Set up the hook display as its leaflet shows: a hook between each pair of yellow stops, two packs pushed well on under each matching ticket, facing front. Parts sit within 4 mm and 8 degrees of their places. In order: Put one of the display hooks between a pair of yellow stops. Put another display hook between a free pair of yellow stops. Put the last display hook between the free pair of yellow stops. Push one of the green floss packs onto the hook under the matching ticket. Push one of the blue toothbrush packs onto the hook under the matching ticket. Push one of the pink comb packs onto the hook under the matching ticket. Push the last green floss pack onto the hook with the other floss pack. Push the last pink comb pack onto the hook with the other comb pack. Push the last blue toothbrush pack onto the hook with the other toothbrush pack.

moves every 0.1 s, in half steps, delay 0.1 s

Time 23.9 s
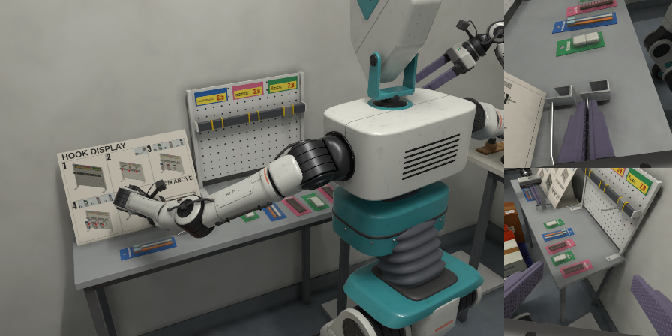C527 R625605581425563520523497597128e707625539 L447697543567563539545506411004e459643470

L517424495489486481500e496496469
L525420507490484476500
L532434523488482472500
L539448535486480471500
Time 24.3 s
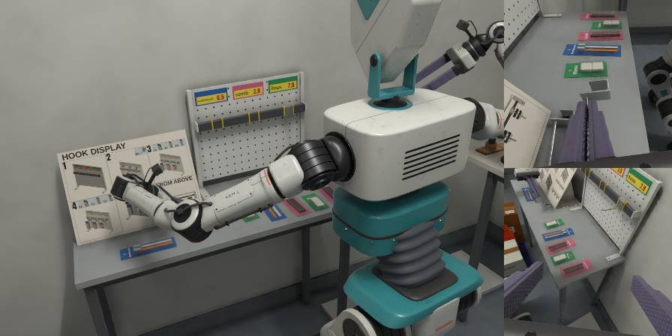C527 R625605581425563520523497597128e707625539 L451682544571557542555493417004e458642464

L543456545487480471500
L541458545488480472500
L539458546486480473500
L540458548486480471500
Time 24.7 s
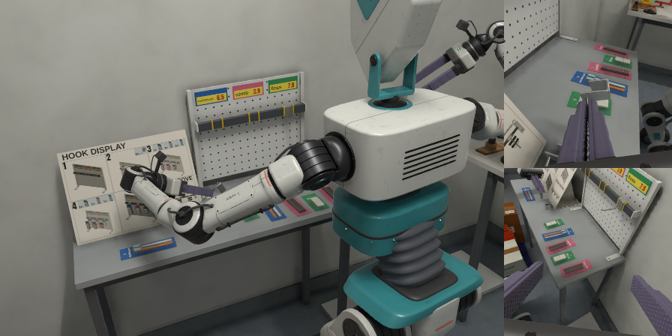C527 R625605581425563520523497597128e707625539 L460672553575546548563472428004e459643465

L540458548487480471500
L539458546488480472500
L539458544486480473500
L539458546486480473500
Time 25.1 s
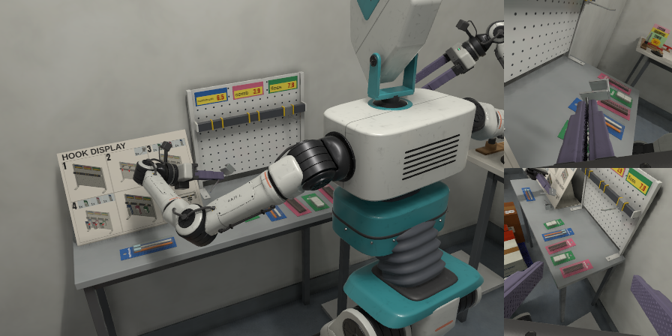C527 R625605581425563520523496597128e707625539 L469663564576536554565451442004e460646465

L538460547486480473500
L538460547486478471500
L538460547486478471500
L538458547488480472500
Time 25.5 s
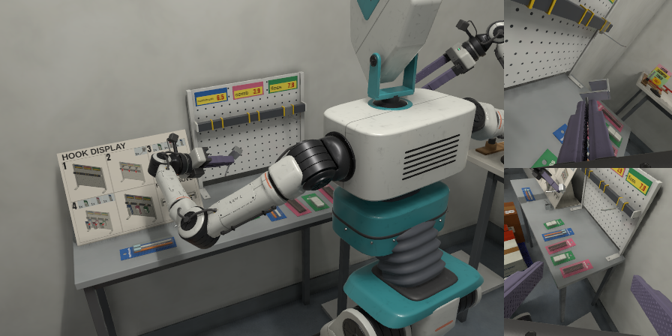C527 R625605581425563520523496597128e707625539 L477654574573527563561432459004e461648466

L538458547488480472500
L537460545488480472500
L537460545486480473500
L537460545486480473500
